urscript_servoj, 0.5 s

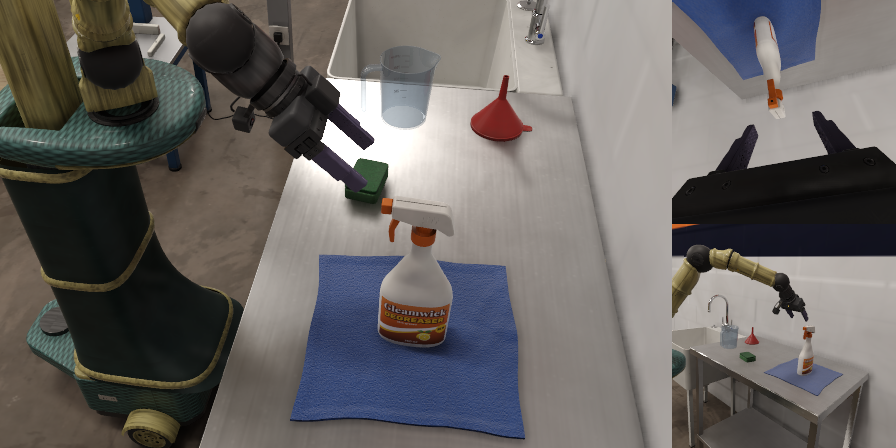R joints 58 29 17 79 35 43 -65, 580 -383 322, 72 1 -69, -1 100 1, 77. Torso joints 704. Camera 650 -1036 823, -11 72 -68, 99 15 0
servoj([1.0081, 0.5119, 0.2943, 1.3847, 0.6128, 0.7586, -1.1400])
rq_move(77)
set_torso([0.704])

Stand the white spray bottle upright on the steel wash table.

servoj([1.0721, 0.5582, 0.3675, 1.3691, 0.7127, 0.7023, -1.2528])
rq_move(80)
